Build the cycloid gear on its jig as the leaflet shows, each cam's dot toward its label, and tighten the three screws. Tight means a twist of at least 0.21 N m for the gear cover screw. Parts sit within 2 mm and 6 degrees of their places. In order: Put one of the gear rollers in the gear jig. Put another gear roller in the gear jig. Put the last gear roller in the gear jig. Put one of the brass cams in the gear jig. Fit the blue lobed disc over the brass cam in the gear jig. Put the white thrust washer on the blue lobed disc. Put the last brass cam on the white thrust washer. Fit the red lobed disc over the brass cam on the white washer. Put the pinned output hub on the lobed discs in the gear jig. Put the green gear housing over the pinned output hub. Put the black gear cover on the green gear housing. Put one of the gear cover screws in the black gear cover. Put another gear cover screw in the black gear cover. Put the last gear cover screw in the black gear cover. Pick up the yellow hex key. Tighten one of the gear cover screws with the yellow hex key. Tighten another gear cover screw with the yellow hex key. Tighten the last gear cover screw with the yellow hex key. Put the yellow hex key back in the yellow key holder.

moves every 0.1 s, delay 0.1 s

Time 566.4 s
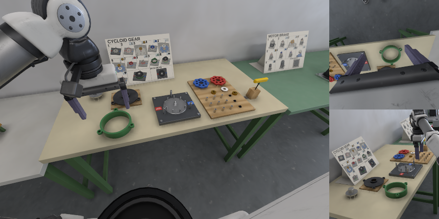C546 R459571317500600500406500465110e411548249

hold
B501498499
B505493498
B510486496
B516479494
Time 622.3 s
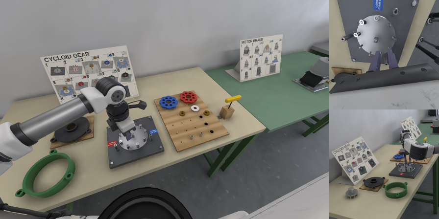C546 R466617326500600500564500423020e408561257

R551500505
R551500505500500500497
R550500506
R550500506e524494548
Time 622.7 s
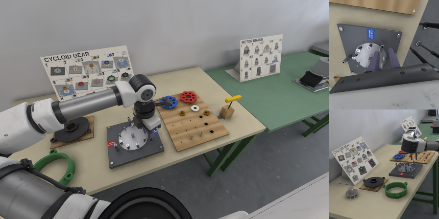C546 R488617328499600500564500423026e414556277

R550500506500500499508e527496547
R550500506e531494545
R550500506e535493543
R550502505500500500503e537496541
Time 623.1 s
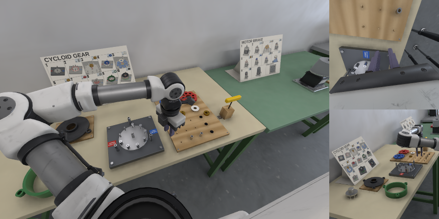C546 R510617331500600500564500423023e426553297

R547508505
R540515505
R526519503
R513519501501500499500
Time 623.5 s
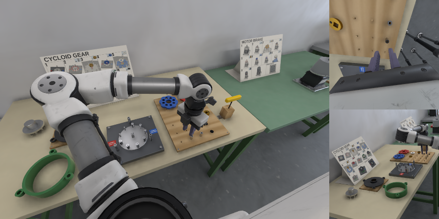C546 R529620333499600499564500423026e442552313

R504512501
hold
hold
hold
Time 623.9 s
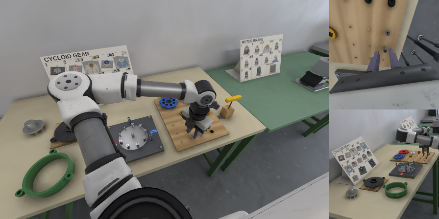C546 R533626334500600500564500424026e445554316

R500504499
R501509498
R501512498
R500511499
R500507499
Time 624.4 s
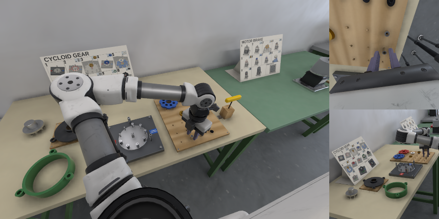C546 R533629333500600500564500423026e445555317

hold
hold
R500500500500500500474
hold
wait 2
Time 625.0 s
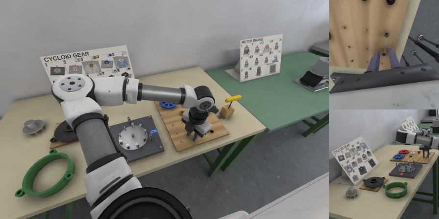C546 R533630333500600500564500423026e445556317

hold
hold
hold
hold
R500490500
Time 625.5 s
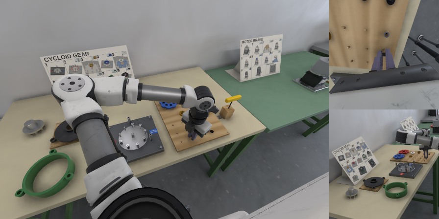C546 R533630333500600500564500423010e445556317

R499479501
R496471501
R491468500
R476471500
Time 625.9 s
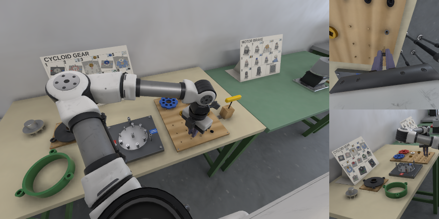C546 R532623333500600500564500423010e444553315

R461477500
R451487500
R447495501
R446499501
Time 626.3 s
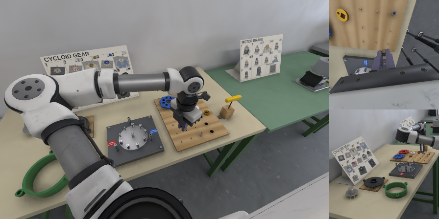C546 R518613333500600501564500423010e432550303

R446500501
R446500501
R446500501e475513458
R445500501
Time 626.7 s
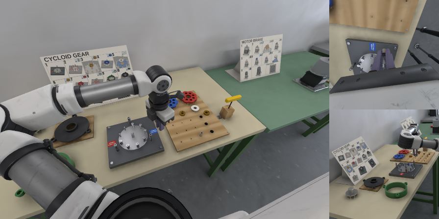C546 R495613334500600500564500423010e418554285

R446500501
R446500501
R447501501
R448505501
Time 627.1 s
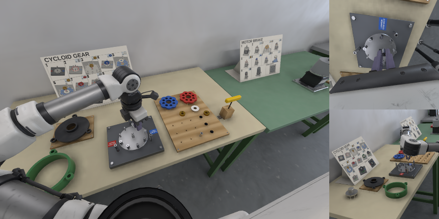C546 R471613334500600500564500423010e410559267

R454511500
R469517500
R485519501
R495513501
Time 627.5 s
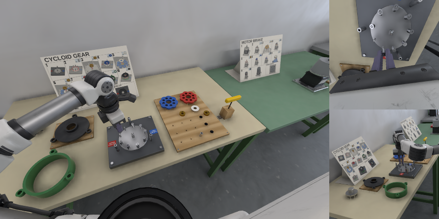C546 R452618334500600500564500423010e407564255

hold
hold
hold
R501502500
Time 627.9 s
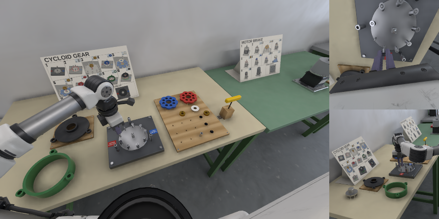C546 R451621334500600500564500423010e407566255

R501504499
R500506499
R500506500
R500507501
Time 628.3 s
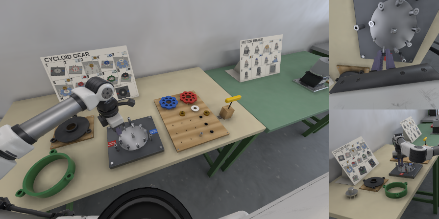C546 R451622334500600500564500423010e407566255

R500508500
R500507500
R500507500
R500508500
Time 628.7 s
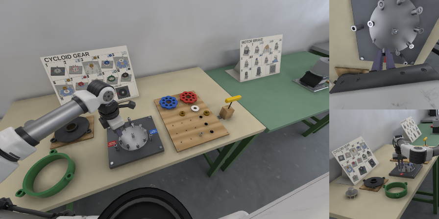C546 R451625334500600500564500423010e407568255

R500507500500500500515
R500504500500500500510
hold
hold
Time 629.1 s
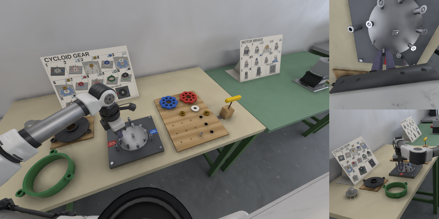C546 R451628334500600500564500423010e406569255

hold
hold
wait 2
R500490500
R501479500
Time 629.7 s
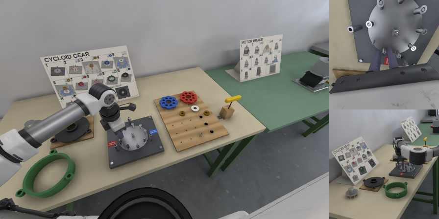C546 R451628334500600500564500423020e406569255

R507475500
R516478500
R532486501
R545494502500500500504
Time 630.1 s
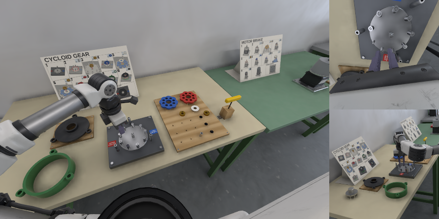C546 R456618334500600500564501424020e407564257

R552499502
R552499503e511496540
R552500502
R553500502500500499503
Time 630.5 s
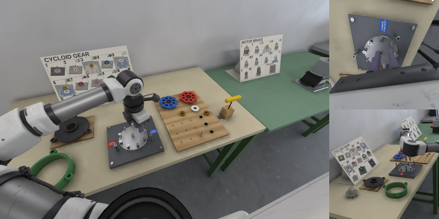C546 R478617335499600500564501424020e411561271

R553500502
R552500502
R552500502
R552500502
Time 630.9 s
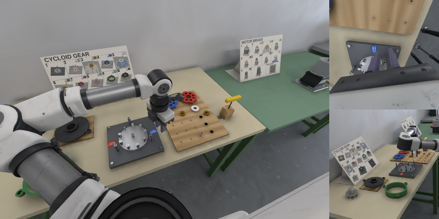C546 R500617336500600500564500424024e420557290

R553500503
R553500503500500500504
R552500502
R551501502500500500503
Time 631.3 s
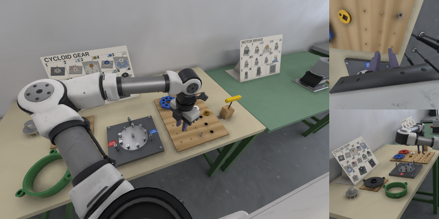C546 R523617337500600500565500424023e435554308

R549507502
R543514502
R528519501
R513519501
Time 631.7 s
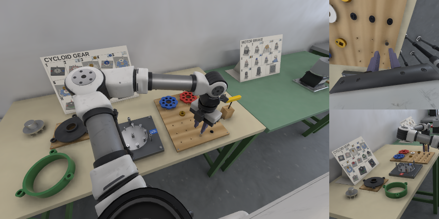C546 R542621338499600500564500424026e452554321

R504513500
hold
hold
hold
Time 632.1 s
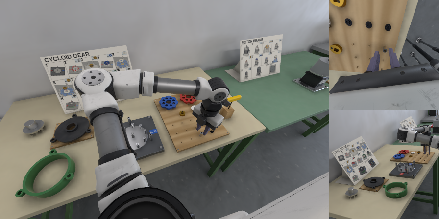C546 R544626338500600500565500424026e456556324

hold
R501505499
R502510498
R502512498e500510503
R501511499e499509502
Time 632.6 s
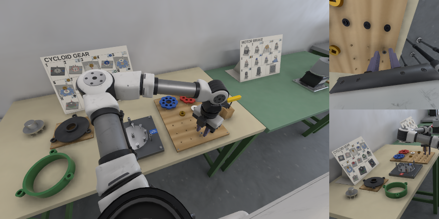C546 R545628337500600500564500423026e456557324

R500507500
hold
hold
R499500500500500499474
hold
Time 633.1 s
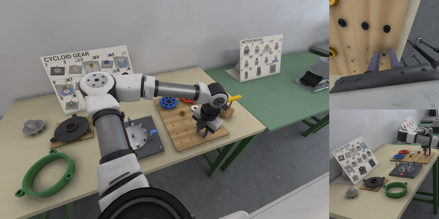C546 R545630337500600500564500424026e456559325

hold
hold
hold
hold
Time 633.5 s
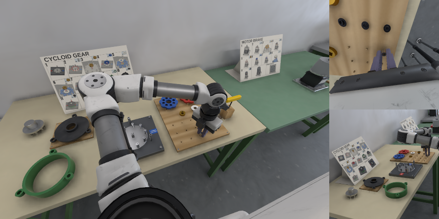C546 R545631337501600500564500424011e455559325

hold
hold
R500490500
R500480501
R497472501
